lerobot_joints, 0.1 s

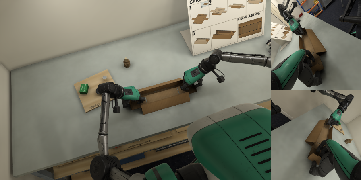R joints 101 58 -107 101 118 -50 -53, 478 -154 3, -2 -1 -100, 14 99 -2, 19, tips 17 22 107, 17 70 107, 6 44 74, -10 40 66, -21 39 60. L joints 56 34 -39 82 85 -92 -66, 521 147 3, 0 3 -100, 14 99 3, 20, tips 17 -22 107, 17 -70 107, 6 -43 74, -10 -40 66, -22 -39 59. Torso joints 229. Base. Camera -3 251 1082, 48 -12 -87, -39 -91 -10
{"right_j1.pos": 100.9, "right_j2.pos": 57.5, "right_j3.pos": -107.4, "right_j4.pos": 100.9, "right_j5.pos": 118.3, "right_j6.pos": -49.7, "right_j7.pos": -52.9, "right_grip.pos": 20, "right_thumb_x.pos": 17.2, "right_thumb_y.pos": 22.1, "right_thumb_z.pos": 107.5, "right_index_x.pos": 17.0, "right_index_y.pos": 69.6, "right_index_z.pos": 107.4, "right_middle_x.pos": 6.2, "right_middle_y.pos": 43.5, "right_middle_z.pos": 74.0, "right_ring_x.pos": -9.9, "right_ring_y.pos": 40.2, "right_ring_z.pos": 66.1, "right_little_x.pos": -21.4, "right_little_y.pos": 39.1, "right_little_z.pos": 59.6, "left_j1.pos": 56.1, "left_j2.pos": 33.8, "left_j3.pos": -39.0, "left_j4.pos": 82.0, "left_j5.pos": 84.7, "left_j6.pos": -92.0, "left_j7.pos": -65.9, "left_grip.pos": 21, "left_thumb_x.pos": 17.3, "left_thumb_y.pos": -22.0, "left_thumb_z.pos": 107.1, "left_index_x.pos": 17.1, "left_index_y.pos": -70.4, "left_index_z.pos": 107.5, "left_middle_x.pos": 6.3, "left_middle_y.pos": -43.3, "left_middle_z.pos": 74.4, "left_ring_x.pos": -9.8, "left_ring_y.pos": -39.7, "left_ring_z.pos": 66.4, "left_little_x.pos": -21.7, "left_little_y.pos": -38.8, "left_little_z.pos": 59.3, "t1.pos": 228.8, "forward.pos": 0.0, "left.pos": 0.0, "turn_left.pos": 0.0}

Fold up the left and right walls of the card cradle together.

{"right_j1.pos": 107.4, "right_j2.pos": 51.3, "right_j3.pos": -112.0, "right_j4.pos": 101.0, "right_j5.pos": 111.4, "right_j6.pos": -54.3, "right_j7.pos": -41.7, "right_grip.pos": 18, "right_thumb_x.pos": 16.2, "right_thumb_y.pos": 24.4, "right_thumb_z.pos": 106.3, "right_index_x.pos": 16.6, "right_index_y.pos": 69.7, "right_index_z.pos": 107.4, "right_middle_x.pos": 6.2, "right_middle_y.pos": 43.5, "right_middle_z.pos": 73.5, "right_ring_x.pos": -10.7, "right_ring_y.pos": 40.2, "right_ring_z.pos": 66.1, "right_little_x.pos": -20.9, "right_little_y.pos": 38.3, "right_little_z.pos": 59.7, "left_j1.pos": 60.2, "left_j2.pos": 32.5, "left_j3.pos": -44.0, "left_j4.pos": 84.8, "left_j5.pos": 78.2, "left_j6.pos": -94.9, "left_j7.pos": -59.8, "left_grip.pos": 18, "left_thumb_x.pos": 17.2, "left_thumb_y.pos": -25.1, "left_thumb_z.pos": 106.0, "left_index_x.pos": 17.1, "left_index_y.pos": -70.6, "left_index_z.pos": 107.5, "left_middle_x.pos": 5.6, "left_middle_y.pos": -43.3, "left_middle_z.pos": 74.0, "left_ring_x.pos": -9.8, "left_ring_y.pos": -39.6, "left_ring_z.pos": 66.4, "left_little_x.pos": -21.5, "left_little_y.pos": -38.8, "left_little_z.pos": 59.0, "t1.pos": 230.4, "forward.pos": 0.0, "left.pos": 0.0, "turn_left.pos": 0.0}
